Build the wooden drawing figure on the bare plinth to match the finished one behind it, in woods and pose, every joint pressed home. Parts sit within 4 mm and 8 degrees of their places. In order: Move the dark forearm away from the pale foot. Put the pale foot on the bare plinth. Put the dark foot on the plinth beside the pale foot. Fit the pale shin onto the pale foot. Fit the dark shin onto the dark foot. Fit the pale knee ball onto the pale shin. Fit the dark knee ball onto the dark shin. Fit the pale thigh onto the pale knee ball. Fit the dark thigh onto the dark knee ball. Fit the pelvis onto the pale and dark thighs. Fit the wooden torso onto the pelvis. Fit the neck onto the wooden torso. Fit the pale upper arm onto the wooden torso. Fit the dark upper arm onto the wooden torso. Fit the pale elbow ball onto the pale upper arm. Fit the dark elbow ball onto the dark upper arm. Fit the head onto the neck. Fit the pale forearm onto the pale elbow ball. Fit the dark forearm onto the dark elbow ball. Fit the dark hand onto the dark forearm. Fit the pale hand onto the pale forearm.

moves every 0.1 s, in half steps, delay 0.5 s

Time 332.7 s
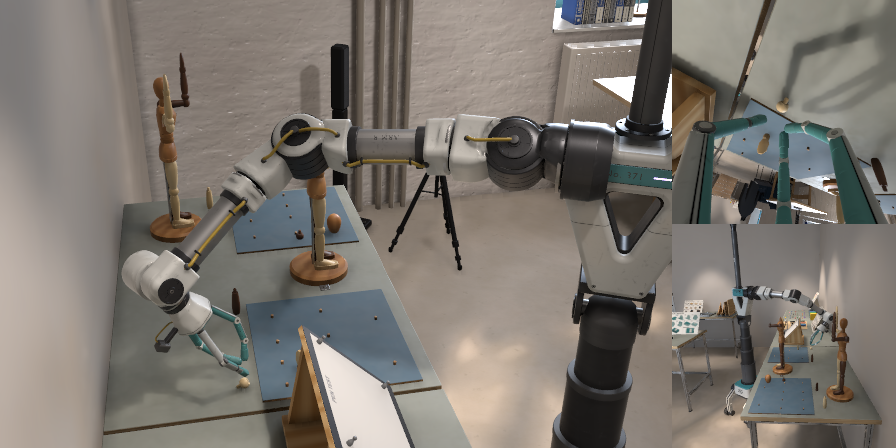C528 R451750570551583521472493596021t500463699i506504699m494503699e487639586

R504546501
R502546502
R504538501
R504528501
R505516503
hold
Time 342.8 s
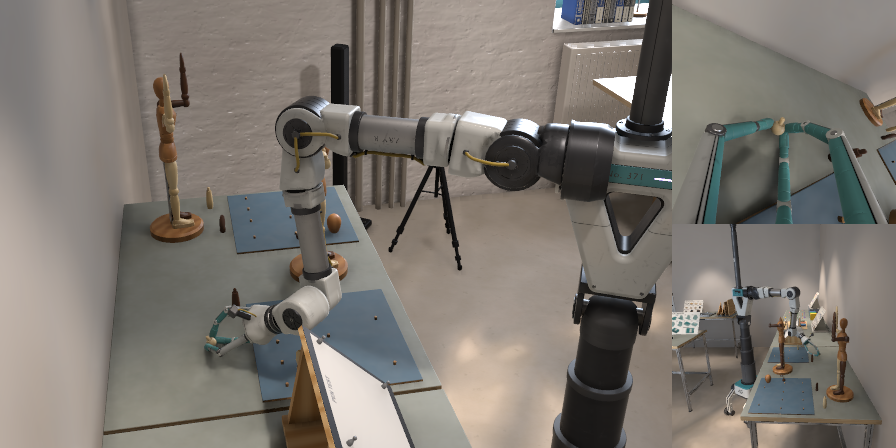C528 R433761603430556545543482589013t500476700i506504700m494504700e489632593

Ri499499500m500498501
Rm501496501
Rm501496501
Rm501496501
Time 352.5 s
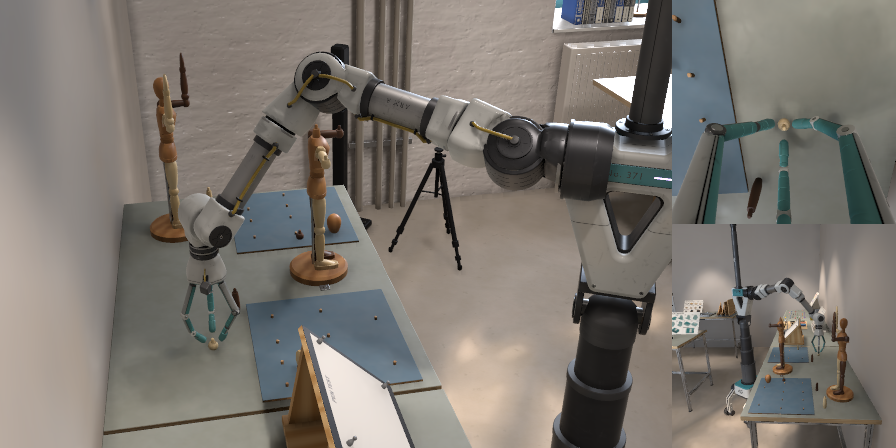C528 R432756600500600500407500538031t500477699i518511700m481511700e498616609

hold
hold
hold
hold
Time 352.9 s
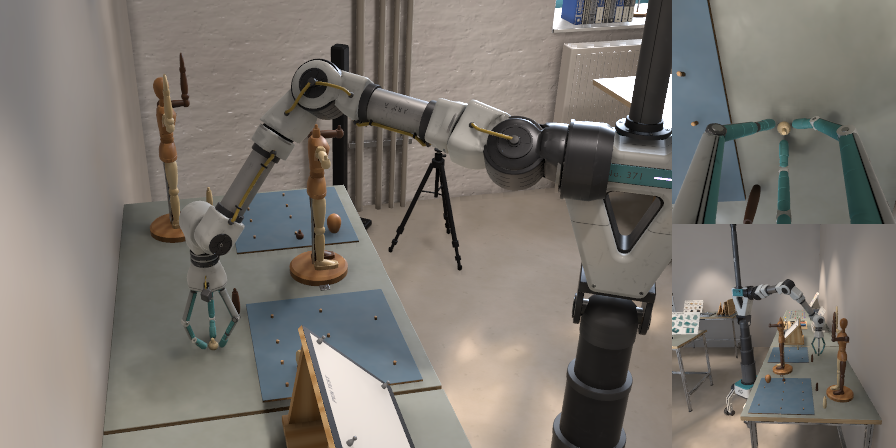C528 R432760600500600500407500538030t500478699i518511700m481511700e497619607

Rt500505500i495497500m505497500
hold
Rt500505500i495497500m505497500
Rt500505500i495497500m505497500
Rt500505500i495497500m505497500
Rt500502499i496498498m504498498
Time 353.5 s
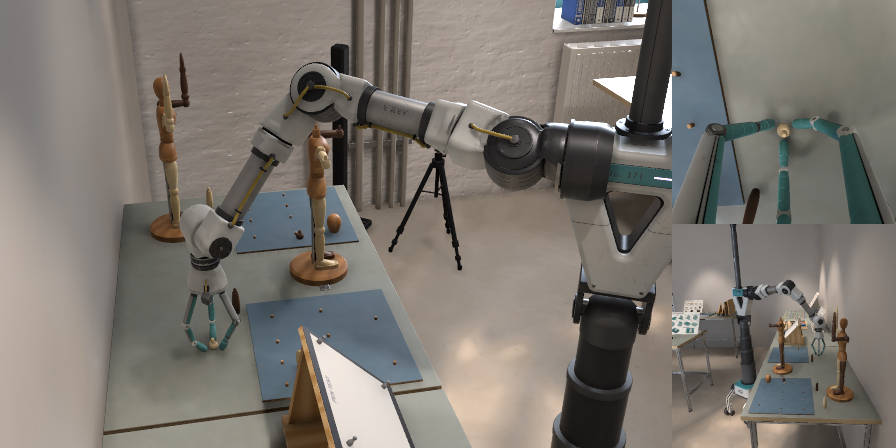C528 R432762600500600500407500538030t500478699i518511700m481511700e496620606

Rt500507497i491495496m509495496
Rt500511495i485491493m515491493
Rt500512496i484491494m516491494
Ri485490494
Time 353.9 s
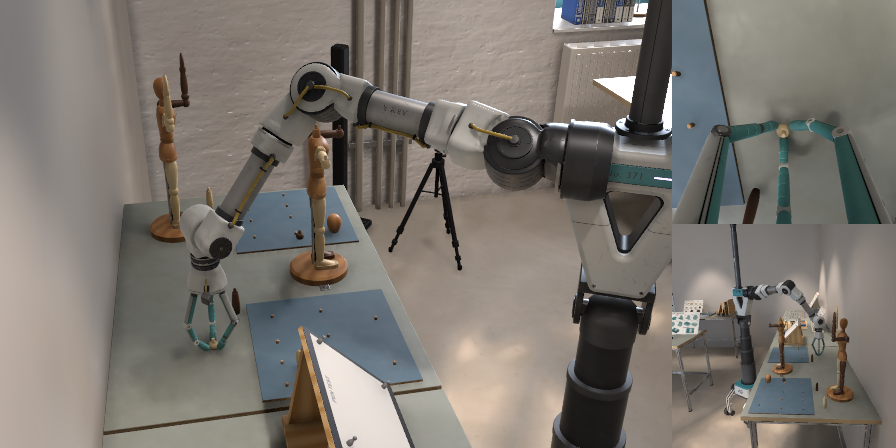C528 R432762600500600500407500538018t500484700i513508701m487508700e496620606

hold
Rm515490494
hold
hold
R505474495500498502500
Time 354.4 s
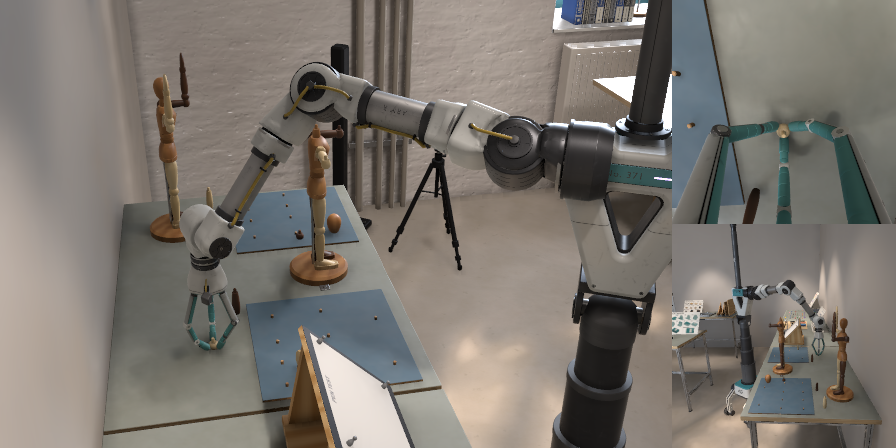C528 R432762600500600500407500538016t500485699i512507699m488507699e496620606

R510450490500496502500
R523426473500488500500
R540412455500478500500
R550404437500468500500e533444530
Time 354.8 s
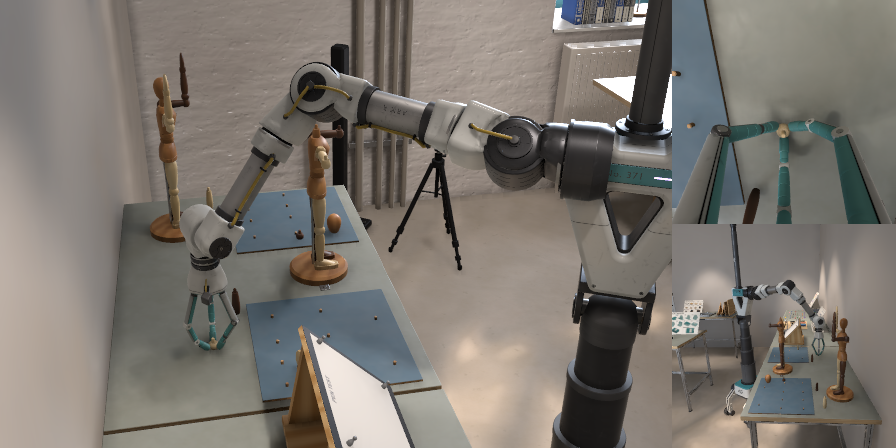C528 R432762600500600500407500538015t500485699i512507699m488507699e496620606

R559402427500462500500e537444529
R561402420500458500500
R563404418500456498500i488488494m511490495
R564406415500456498500
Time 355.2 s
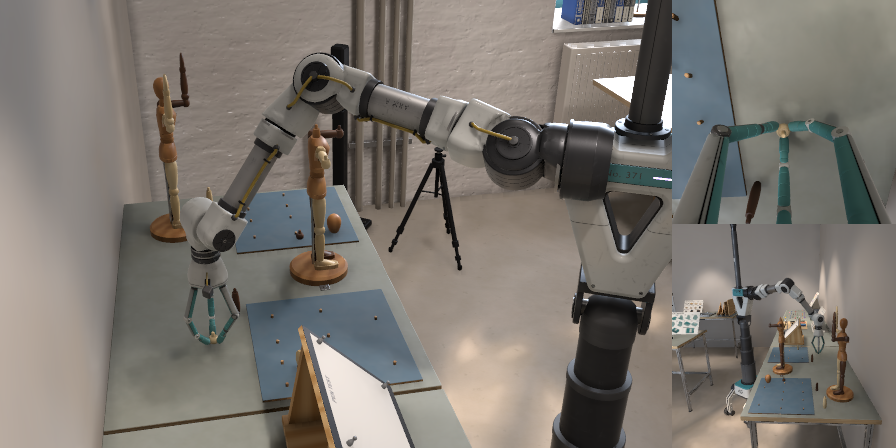C528 R434754597499600500406499534015t500485699i512507699m488507699e500611610

R564406415500454498500
R564408415500454500500i489487494m510490495
R563410418500452500500
R563414418500452498500i490486494m509490495
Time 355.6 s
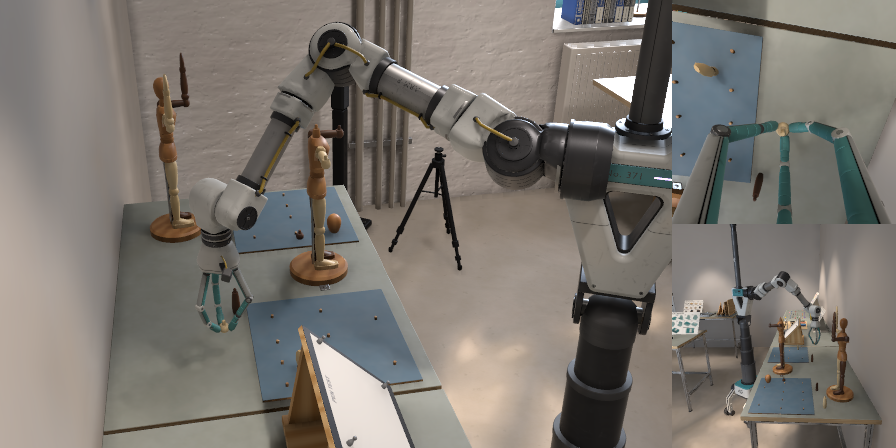C528 R442739586499600500401499515014t500484699i510508699m490507699e506602614

R561414418500452498500
R561416418500454498500
R561416420500454498500
R563418420500454498500
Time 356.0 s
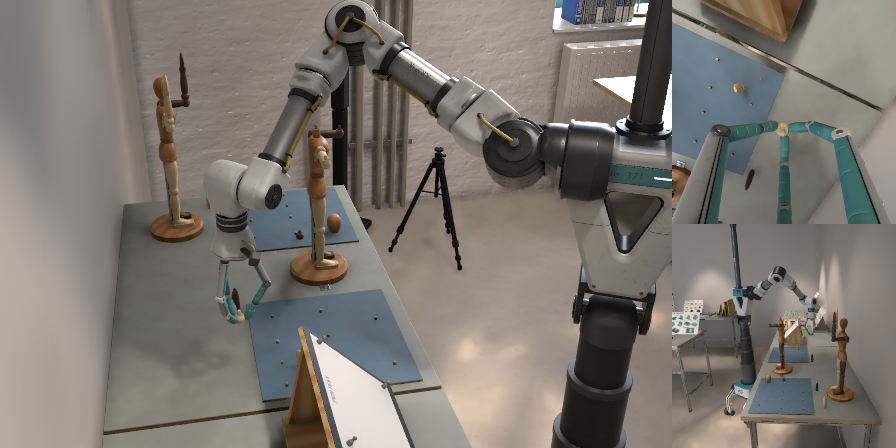C528 R452723572499600500401499488014t500484699i510508699m490506699e512593617

R563418420500452498500e494510501
R561418420500452500500
R561418418500452498500t500514495i489489495m509491496
R563418418500452498500
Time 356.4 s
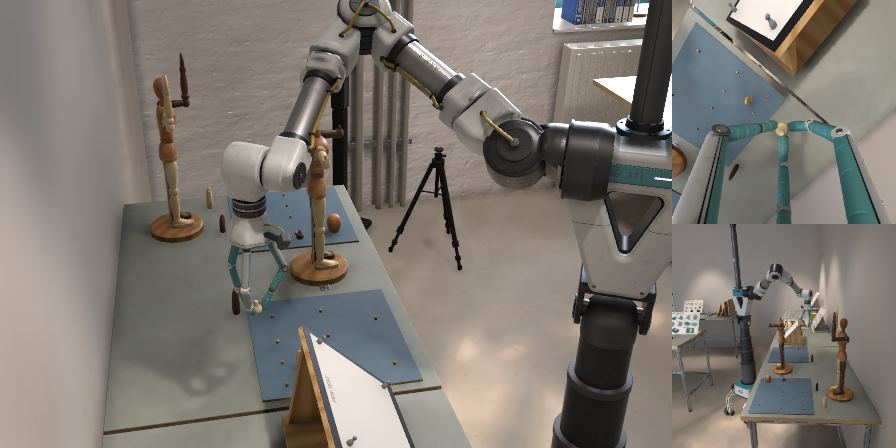C528 R464707556499600500410499457015t500483699i512505699m489505698e517588618

R564418415500454498500
R566416415500454498500
R566414415500454500500
R568414413500454500500i489490495m508490496
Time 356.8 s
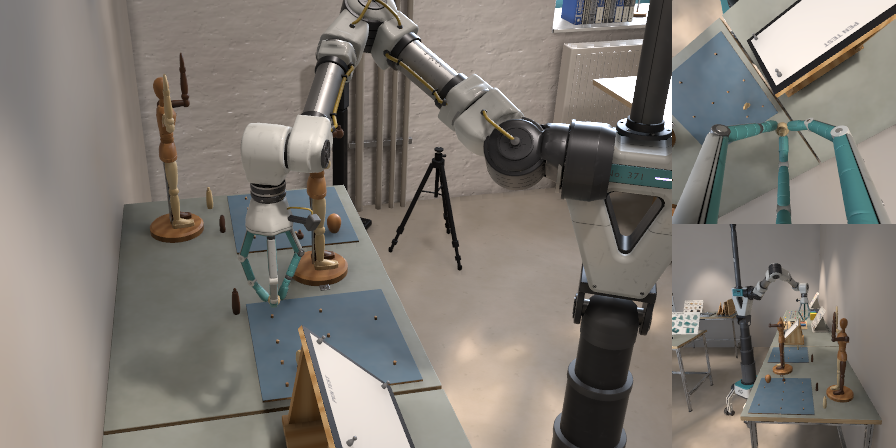C528 R473694543499600500423499436015t500483699i512505699m489506698e517589619

R568414411500454498500
R568416411500456498500
R568416413500458498500
R564420415500460498500e455510411
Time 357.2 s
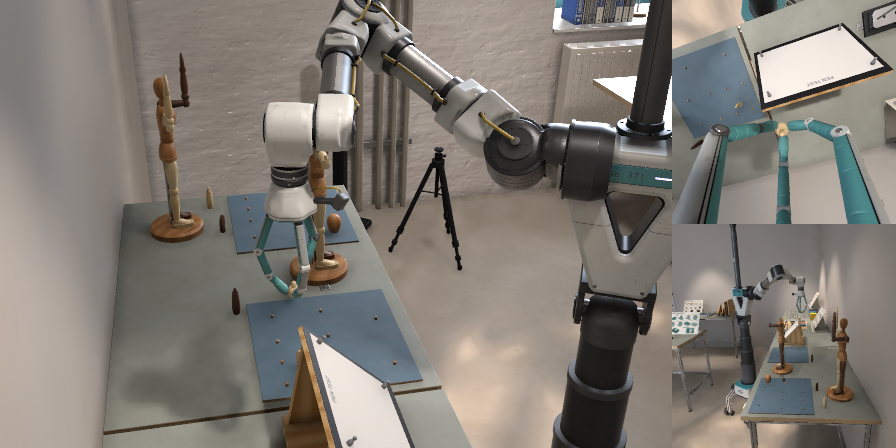C528 R483680529499600500444499417015t500483699i512505699m489505698e512591615

R561426420500464498500
R555440432500472498500
R548454445498480498500t500515495i490489495m507491496
R532472465498488498500
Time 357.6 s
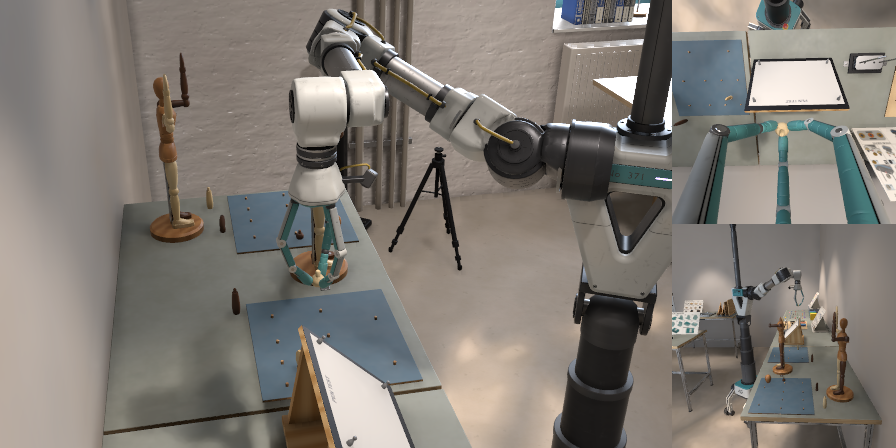C528 R494666514499600500469499405015t500483699i511505699m489505699e502597605

hold
hold
hold
hold
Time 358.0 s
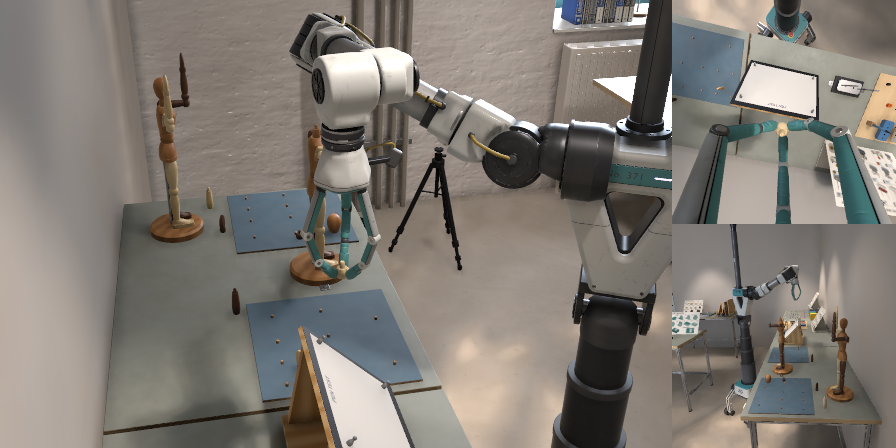C528 R504654500500600501490500400015t500483699i511505699m489505699e498592590

hold
hold
hold
R505498503
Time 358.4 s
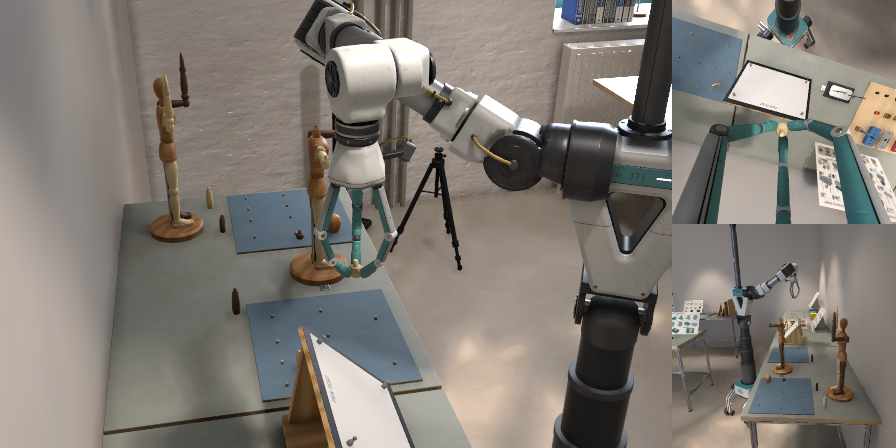C528 R507651495500600500495500400015t500483699i512505699m488505699e499587586

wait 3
Rm507491497
B496500500
B488499500
B478498500
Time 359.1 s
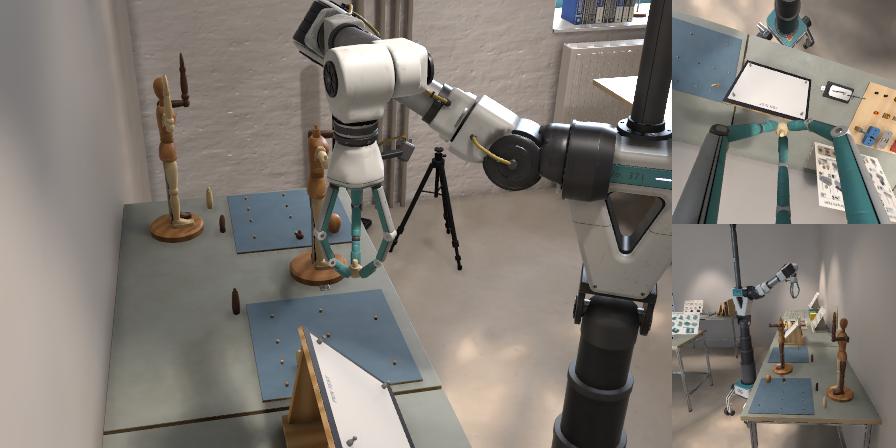C528 R507651495500600500495500400015t500483699i512505699m488505699e499587586

B469498500
B461498500
B453498500
B447497500
B441497499
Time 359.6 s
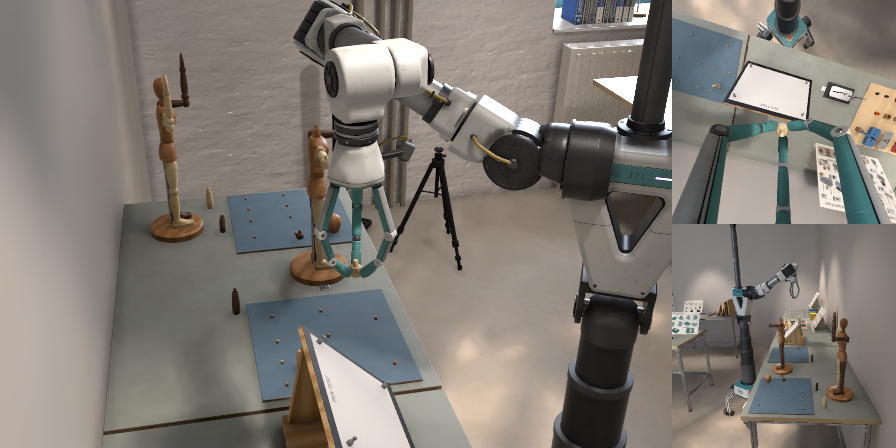C528 R508651497500600500495500400015t500483699i511505699m488505699e500587589

B437497499
B434496500
B432496500
B432496499
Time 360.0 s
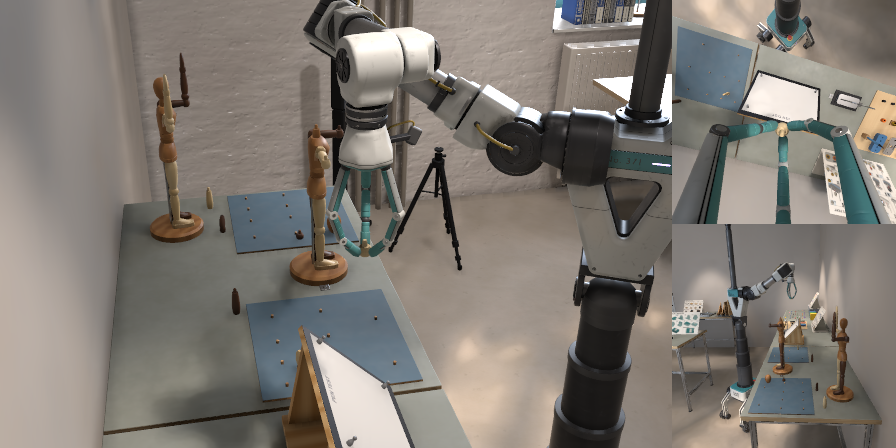C528 R512651513500600500495500400015t500483699i511505699m488505699e504587605

B433496499
B435496500
B438497500
B444497499
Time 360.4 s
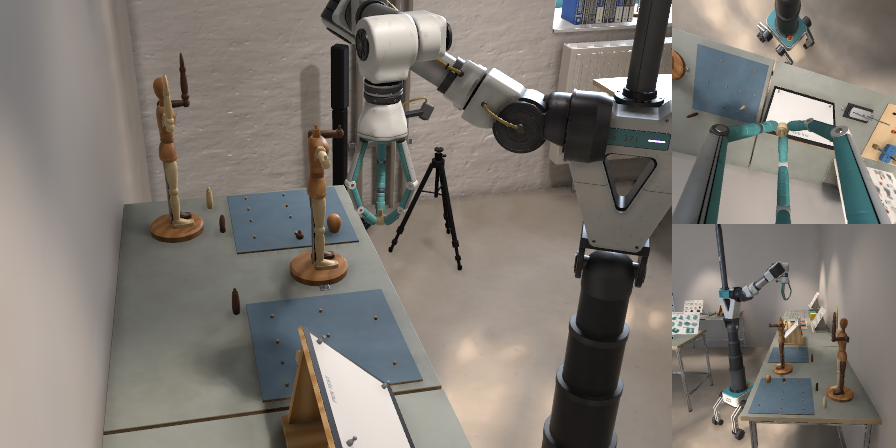C528 R520651540500600500495500400015t500483699i511505699m488505699e512587631

B450498499
B456498500
B464498500
B473498500
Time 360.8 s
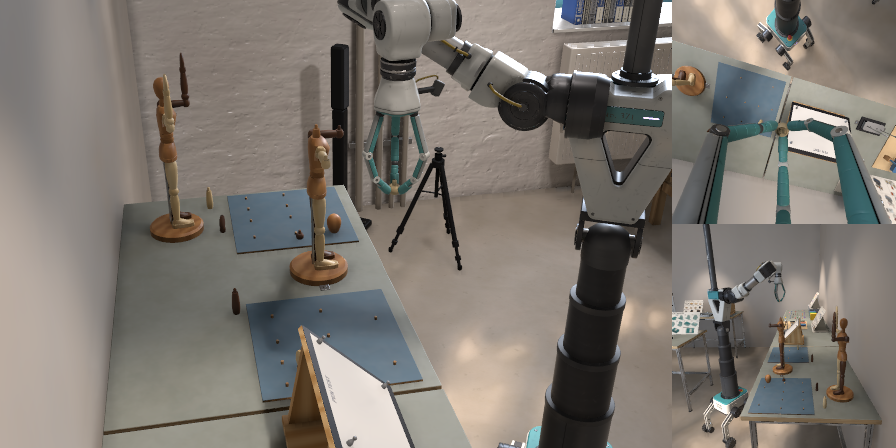C528 R528651572500600499495499400015t500483699i511505699m488505699e521587666

B482499500
B492499500
B497498499
B496494497
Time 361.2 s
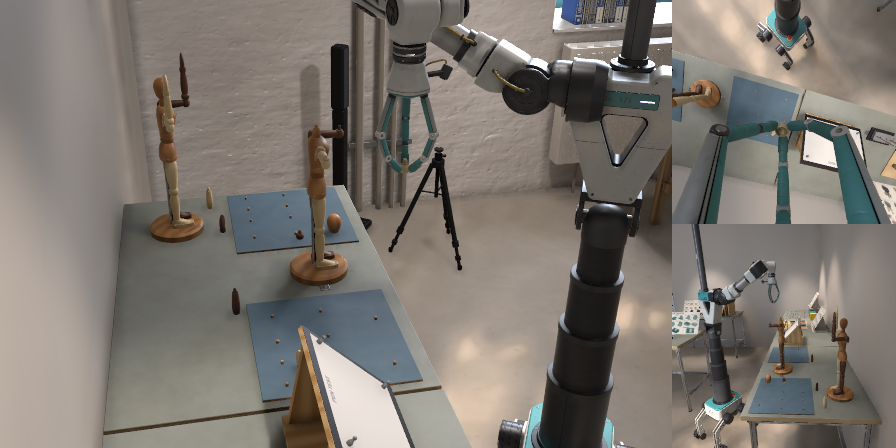C528 R534651591500600499495499400015t500483699i511505699m488505699e526587681

B492487495
B488481492
B483475490
B479470488
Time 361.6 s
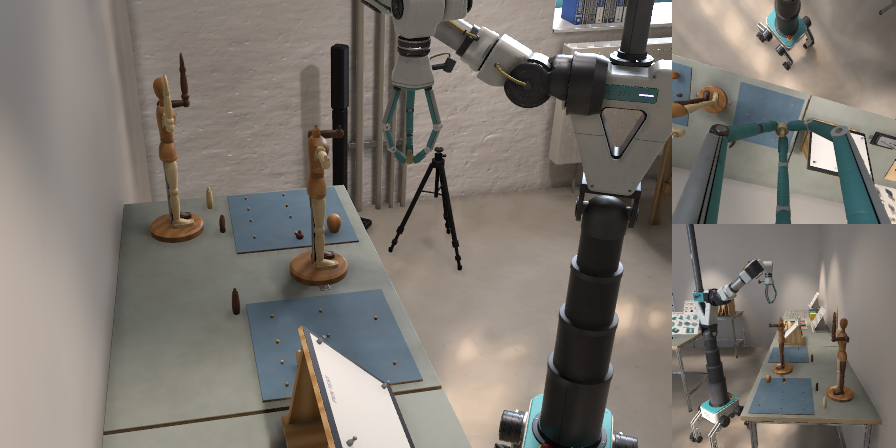C528 R536651600500600499495499400015t500483699i511505699m488505699e528587690

B476465486
B472460484
B469456482
B466453480
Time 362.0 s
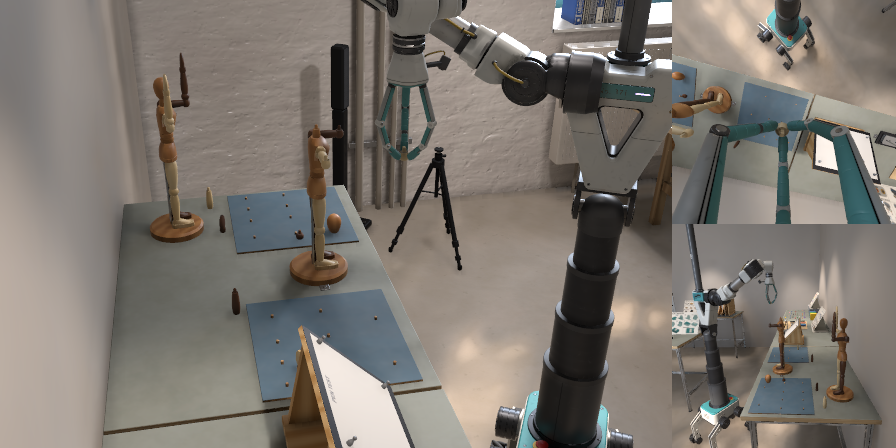C528 R533651605500600500493500400015t500483699i511505699m488505699e525588697

B464450478
B462447477
B461445477
B459443477
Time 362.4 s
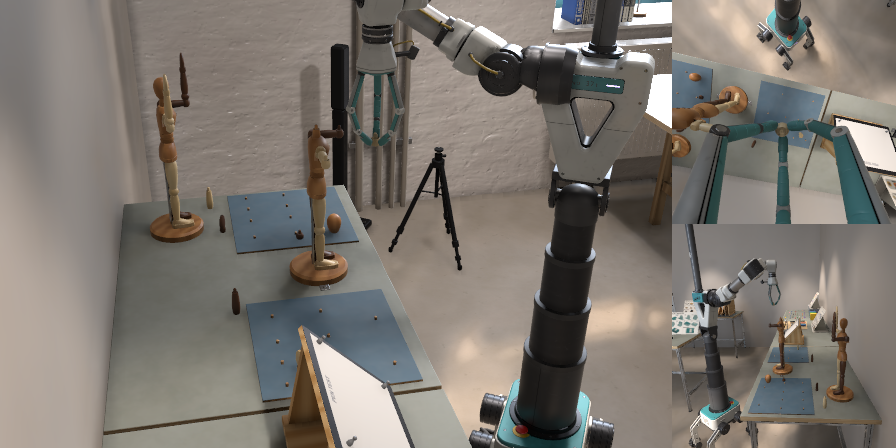C528 R517651629500600500488500401015t500483699i511505699m488505699e513589725

B459442476
B459442475
B459442475
B459443476
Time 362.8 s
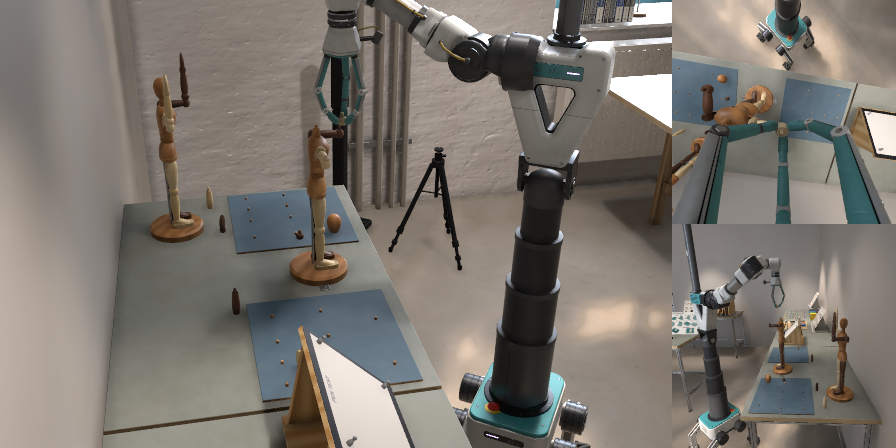C528 R500651662500600500482500402015t500483699i511505699m488505699e502588758

R506496501 B460445477
B462448478
B465450479
B467453480
